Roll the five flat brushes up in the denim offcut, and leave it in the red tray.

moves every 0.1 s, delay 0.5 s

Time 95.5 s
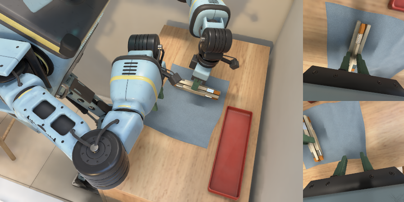C552 R498677384516598494461500408039e469629313 L531689412484598508460502408021e524636484

hold
hold
hold
hold
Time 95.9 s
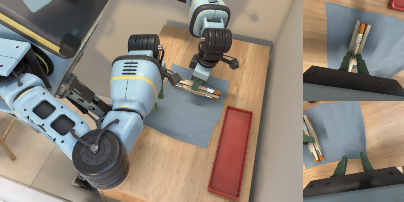C552 R498677384516598494461500408039e469629313 L531689412485598508460501408021e524636484

R502500505 L500497500
R504501510 L501494500
R507501515500500501500 L502492501
R509501519 L502490502499500500504
R513500525501500501500 L504488503
R515499529501500501500 L506489504
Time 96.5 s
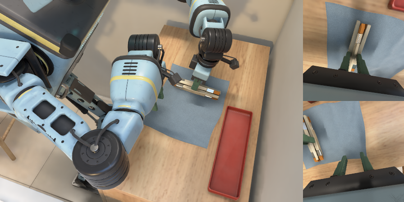C552 R498677384516598494461501408039e469629313 L531689412484598508460502408021e524636484

R514500531501500501500 L510492505
R513501531501500501500 L513496506499500500503
R513501530501500501500e514498528 L515499507
R514501529501500501503 L516500508498500499503
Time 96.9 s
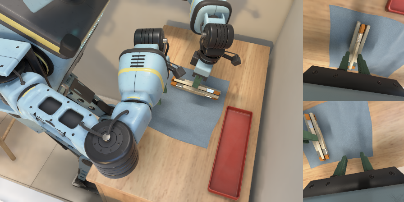C552 R501677391515599494461500408039e474630319 L532685412485599508460501408025e524635484

R515501528 L516501508
R514501529501500501497 L516502508499500499503
R514500529501500501500 L515501507
R514502529501500501494 L515501507499500500500
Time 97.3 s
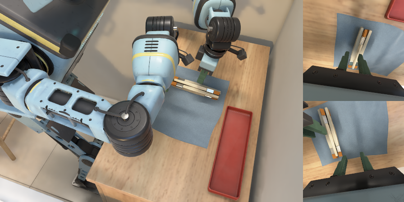C552 R507677404513599495461501408039e482630331 L537682415485599507460500408028e524633486

R515505528500500502500 L514503507498500500500
R515508527500500503500 L512506507
R515511525500500503500e505503531 L510510506
R514514522500500503500 L508512505500500499505
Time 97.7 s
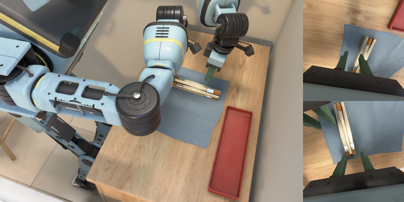C552 R514678417511599496461501408038e487630344 L544682418486599505460499408034e524633488

R511517516500500502500 L506512505
R508518510500500501503 L504511504500500500497
R505516506 L503510503500500500500
R503511504500500500496 L502506501
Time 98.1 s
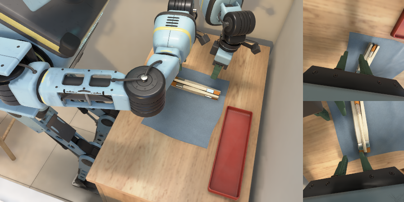C552 R520680429507600496461499408036e490631358 L549684421486599503460497408034e524634490

R501506501 L501503501
R500502500 Le500497500
hold
hold
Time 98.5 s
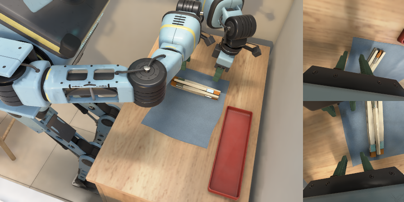C552 R524688436503600495461497408039e491635367 L552689423486599503460497408036e524637491

hold
hold
R500501500 L500501499
R499503499 L500502499
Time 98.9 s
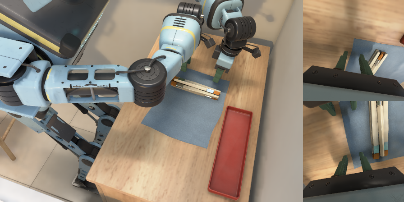C552 R525690436503600495461497408036e490636369 L552690423486599503460497408036e524637492

R500506498 L501504500
R500507498 L501505501500501500500
R500506498 L500505501
R500504499 L500504500
R500502499500500499500 L501502500
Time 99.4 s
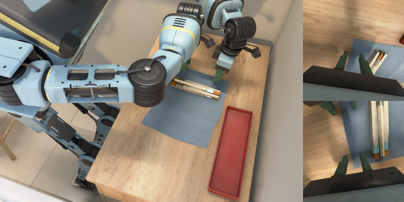C552 R525690436504600495461497408036e490636369 L552691423486599503460497408036e524637492

hold
hold
hold
hold
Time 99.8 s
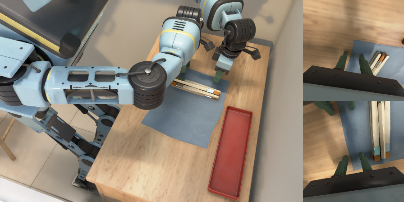C552 R525693435504600495461497408036e490638368 L552693423486599503459497409036e524637491

R500501500 L499501500
R500502500 L499502500
R500503500 L500503500
R500503500 L500503500
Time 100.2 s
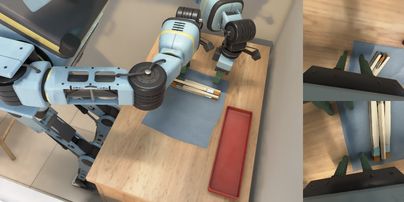C552 R524693435504600495461497408036e490638367 L553693423486599503459497409036e524638491

hold
R500503500
hold
hold
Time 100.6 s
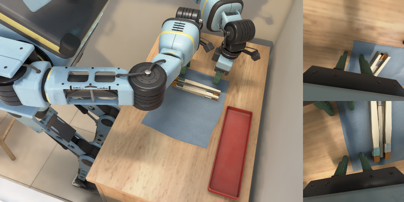C552 R524694435504600495461498408035e490638367 L552693423486599503459497409036e524638491

hold
R500503500500500501492 L500503500500500500492
R500502500
L500502500
hold
R501502500500500500490 L500502500500500501492
R501502500500500500490
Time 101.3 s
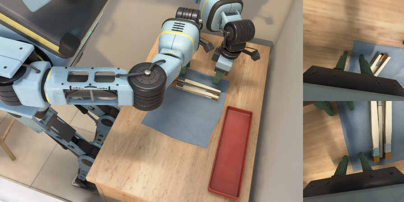C552 R524694435505600496461498408035e490638367 L552693423487599503459498409036e524638491

hold
L501503501
R500503500500500500491 L501503501500500500490
R500502500500500500491 L500503501501500500490
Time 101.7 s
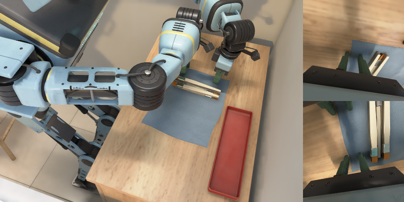C552 R524694435504600495461497408022e490638368 L552693423487599503459497409022e524638491

R500502501500500500491
R501503501500500499503 L501503501
R501503501500500499497 L501503501500500500496
R500502500500500500500
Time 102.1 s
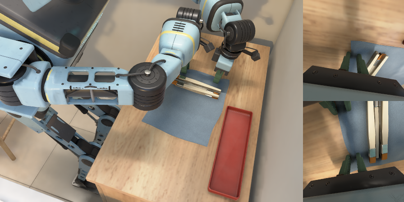C552 R524694435504600495461497408018e490638368 L552693423486599503459497409014e524638491

hold
L500503501500500500503
L500502501500500500495
hold
